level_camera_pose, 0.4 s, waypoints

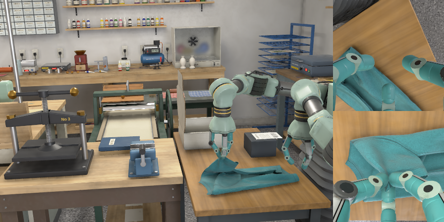R 189 520 1244, 0 100 0, 90 0 -43, 1, tips 0 -8 147, 8 4 148, -7 4 148. L 437 509 1132, 0 100 0, 7 0 -100, 40, tips 0 28 146, 24 -14 146, -24 -14 147. Base. Camera 622, -1 27 96, 100 3 0
R547630561500600500590500457001t500500500i500500500m500500500 L609627533500600500507500400040t500500500i500500500m500500500 B500500500

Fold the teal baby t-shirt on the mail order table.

R549634554500600500590500457043t500530479i464479466m537479465 L609627533499600499507499400040 B500501500
